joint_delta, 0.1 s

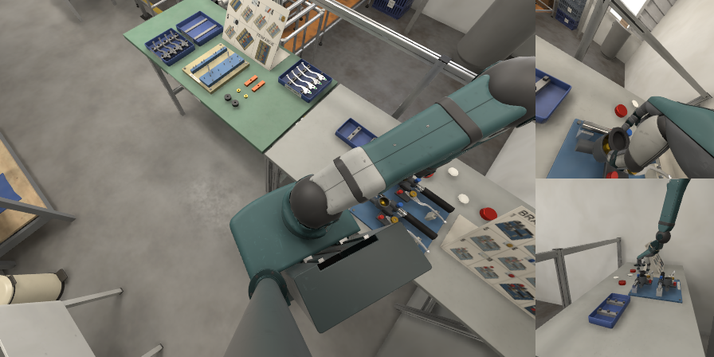R joints 92 48 118 -23 0, 57 -513 147, 0 0 -100, -4 -100 0, 25, tips 15 18 124, 15 73 125, 7 44 67. Torso joints 857. Base. Head -25 68. Camera -9 148 934, 34 -16 -93, -42 -91 0

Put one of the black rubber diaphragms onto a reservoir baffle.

R500514492493500485t500505499i501496500m500500500 B500500500
